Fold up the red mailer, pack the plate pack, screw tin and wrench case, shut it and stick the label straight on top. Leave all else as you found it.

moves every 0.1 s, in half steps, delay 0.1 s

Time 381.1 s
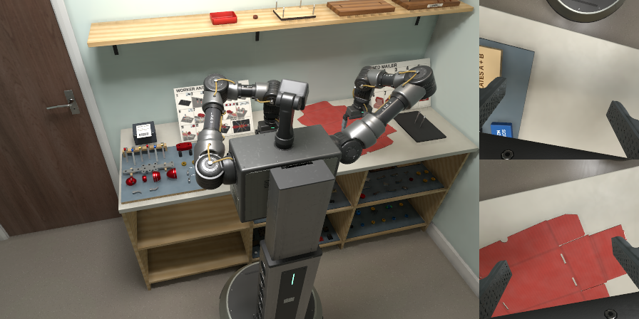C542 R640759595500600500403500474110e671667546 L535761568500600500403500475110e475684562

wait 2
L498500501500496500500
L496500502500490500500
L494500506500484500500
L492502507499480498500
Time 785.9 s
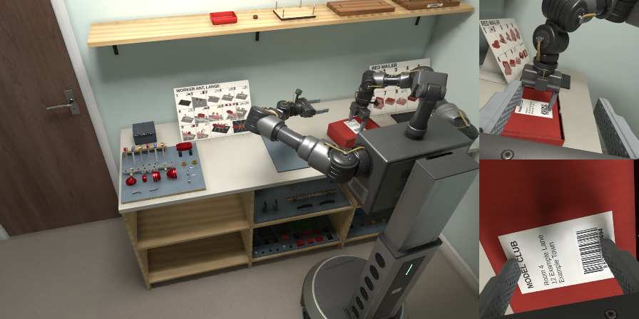C542 R661791646499600504540504408088e710701612 L604739619595505530530500405080e519707541

hold
hold
hold
hold
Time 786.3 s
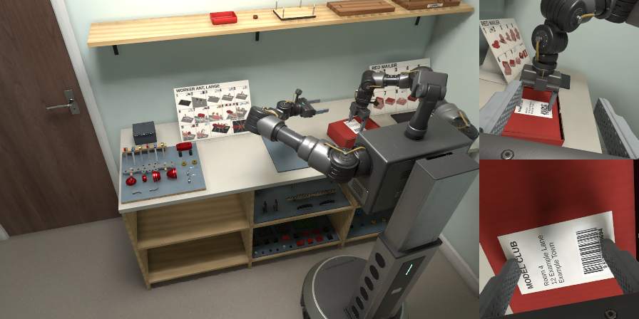C542 R661791646499600503540503408088e710701612 L604739619595505530530500405080e519707541

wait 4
R500504500
R500500500
R501494502
R503490501
R508490502
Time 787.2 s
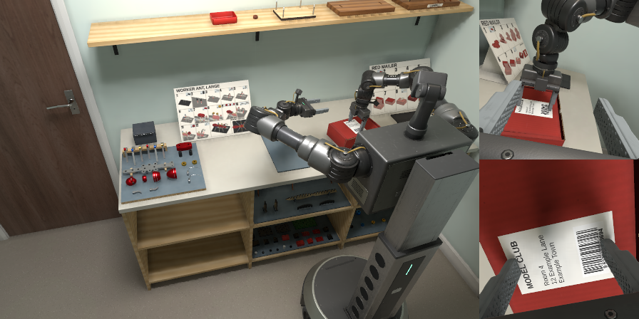C542 R661791647499600503540503408088e710700612 L604739619595505530530499405080e519707541

R514496504
R517500506
R517500506
R518500508499500498500
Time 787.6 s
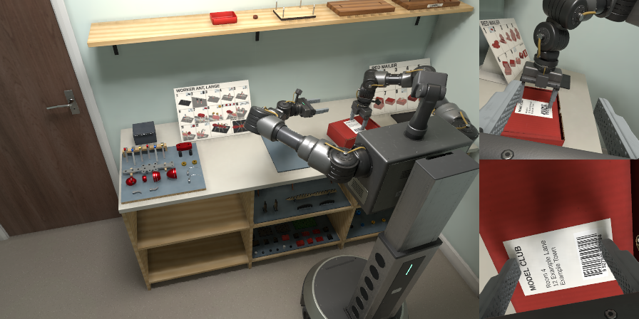C542 R664790647499600504540504408088e712700612 L604739619595505530530500405080e519707541

R517500506
R511504503
R505508502
R502508499
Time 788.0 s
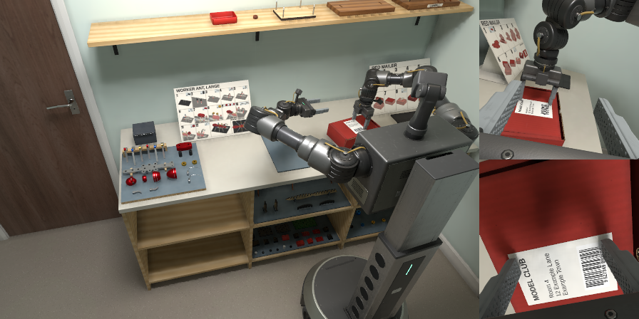C542 R667790649500600503540503408088e714700612 L604739619595505530530499405080e519707541

hold
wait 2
R500502500
R500506500
R500510500
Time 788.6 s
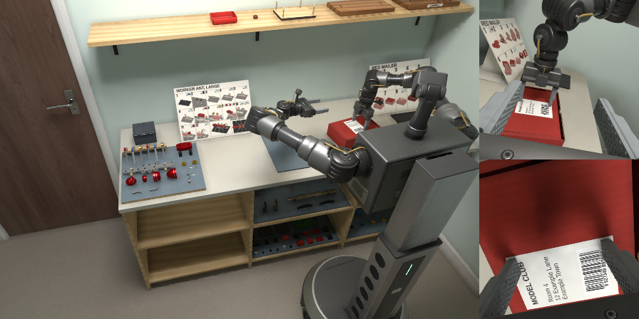C542 R667791648500600503540503408088e714701612 L604739619595505530530499405080e519707541

R500512500
hold
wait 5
R501506502
R499500503
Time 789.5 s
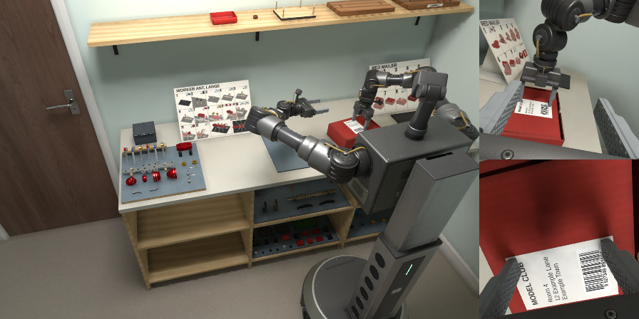C542 R667791648500600503540503408088e714701612 L604739619595505530530500405080e519707541

R498496501
R500492500500500500480
R500492500
R500494500500500500460
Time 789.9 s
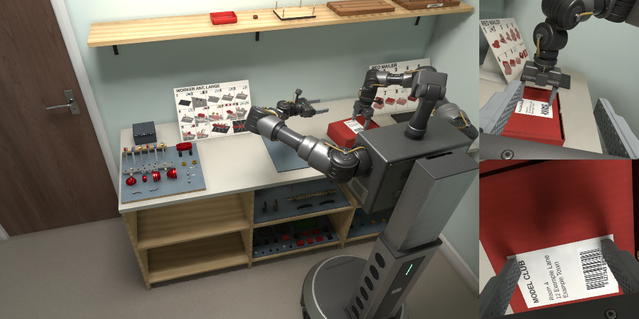C542 R667790649500600503540503408088e714700612 L604739619595505530530499405080e519707541

hold
R501500502498502501460
R501500502498502501468
hold
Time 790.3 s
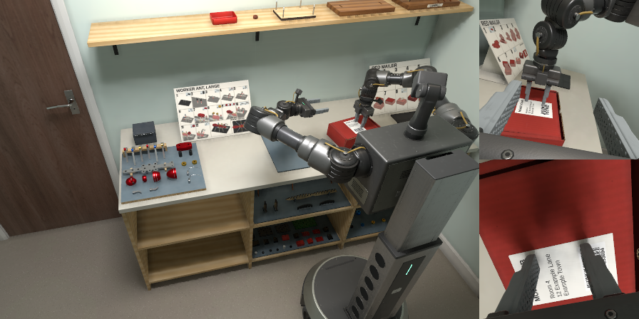C542 R667790649499600502539502408031e714700612 L604739619595505530530499405080e519707541

R502504499
R502508499
R502508499
hold
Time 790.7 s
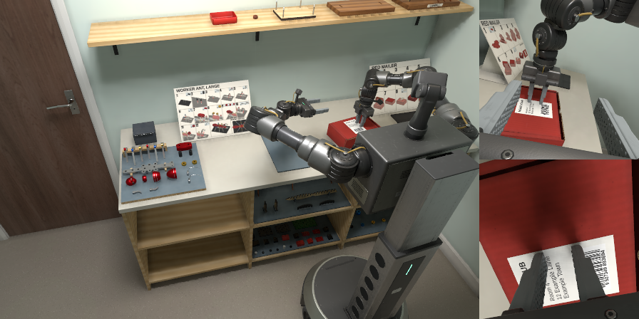C542 R667791649499600502539502408028e714701612 L604739619595505530530499405080e519707541

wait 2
R500502500
R500506500
R500510500
R500514500
hold
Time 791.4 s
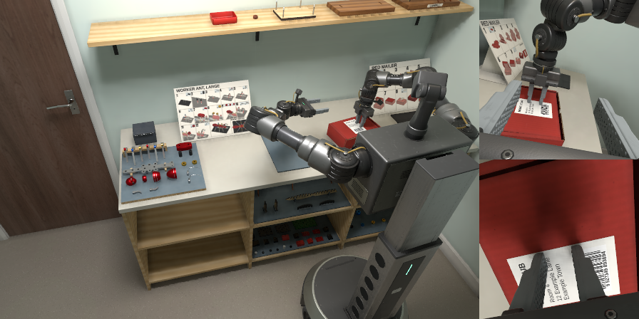C542 R667791649499600503539503408028e714701612 L604738619595505530530500405080e519707541

R500512500
hold
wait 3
R500506500
R500500500
